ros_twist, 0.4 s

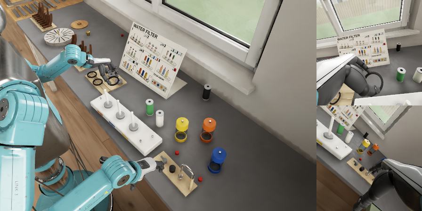R 273 -435 155, 0 0 -100, 100 0 0, 96, tips 15 -12 123, 21 106 124, 4 106 125. L 450 55 207, 19 -46 -87, -93 -38 0, 31, tips 15 -13 125, 15 -73 125, 6 -45 63. Base. Camera 60 -762 948, 44 53 -73, 77 -64 0

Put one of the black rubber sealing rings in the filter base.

right_twist: {linear: {x: 0.000, y: 0.000, z: 0.000}, angular: {x: 0.00, y: 0.00, z: 0.00}}
right_gripper: {position: 0.096}
right_thumb: {thumb_x: 0.000, thumb_y: 0.000, thumb_z: 0.000}
right_index: {index_x: 0.000, index_y: 0.000, index_z: 0.000}
right_middle: {middle_x: 0.000, middle_y: 0.000, middle_z: 0.000}
left_twist: {linear: {x: -0.034, y: -0.194, z: -0.006}, angular: {x: -0.01, y: -0.01, z: 0.16}}
left_gripper: {position: 0.016}
left_thumb: {thumb_x: 0.000, thumb_y: 0.000, thumb_z: 0.000}
left_index: {index_x: 0.000, index_y: 0.000, index_z: 0.000}
left_middle: {middle_x: 0.000, middle_y: 0.000, middle_z: 0.000}
cmd_vel: {linear: {x: 0.000, y: 0.000}, angular: {z: 0.000}}
